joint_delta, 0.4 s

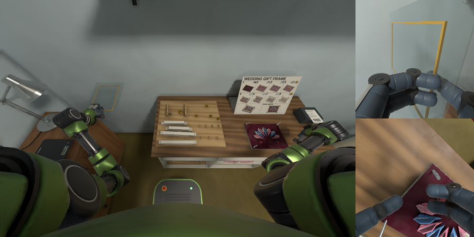R joints 62 35 67 13 -62 161, 420 -790 889, 0 0 -100, -71 71 0, 29, tips 0 -24 130, 12 22 130, -12 23 131. L joints 41 10 116 19 -103 -33, 577 482 1033, 93 0 -38, -38 1 -93, 0, tips 0 24 145, 12 19 116, -12 19 116. Torso joints 632. Base. Head 0 57. Camera 119 -3 1625, 53 0 -85, 0 -100 0

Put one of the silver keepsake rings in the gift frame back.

R496490524495489506499t500500500i500500500m500500500 L507502490505509497501t500475489i500505499m500505499 B501452501
